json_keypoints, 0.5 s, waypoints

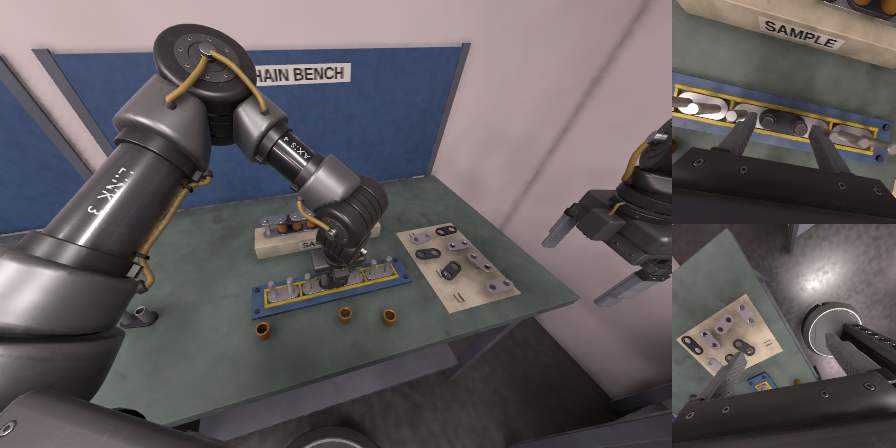R 448 -332 231, 0 0 -100, -98 -18 0, 110. L 474 95 73, 33 17 -93, 45 -89 0, 73. Base. Camera 133 17 535, 74 15 -66, 20 -98 0
{"right": {"points": [448.3, -332.3, 351.0, 512.4, -320.5, 231.0, 384.4, -343.4, 230.9]}, "left": {"points": [434.9, 74.9, 184.1, 495.1, 53.5, 72.5, 453.6, 136.3, 72.7]}, "base": [0.0, 0.0, 0.000]}

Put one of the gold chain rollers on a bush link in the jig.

{"right": {"points": [448.1, -332.0, 351.2, 512.2, -320.3, 231.3, 384.2, -343.2, 231.1]}, "left": {"points": [427.9, 134.9, 222.3, 485.7, 118.5, 110.7, 449.0, 191.8, 111.0]}}
